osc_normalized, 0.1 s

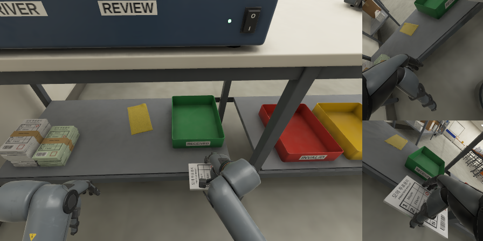R 443 -123 354, 1 7 -100, 100 0 1, 96, tips 17 -7 124, 29 106 123, 6 106 124, -18 105 121. L 332 280 381, -23 2 -97, -97 8 23, 96, tips 17 13 122, 29 -106 123, 6 -107 125, -18 -107 121. Head -2 45. Camera 131 -3 949, 71 -2 -71, -3 -100 0

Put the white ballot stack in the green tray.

[0.112, 0.023, 0.018, 0.000, 0.000, 0.000, -0.70, 0.000, 0.000, 0.000, 0.000, 0.000, 0.000, 0.000, 0.000, 0.000, 0.000, 0.000, 0.000, 0.000, 0.000, 0.000, 0.000, 0.000, 0.000, -1.00, 0.000, 0.000, 0.000, 0.000, 0.000, 0.000, 0.000, 0.000, 0.000, 0.000, 0.000, 0.000, 0.000, 0.000]
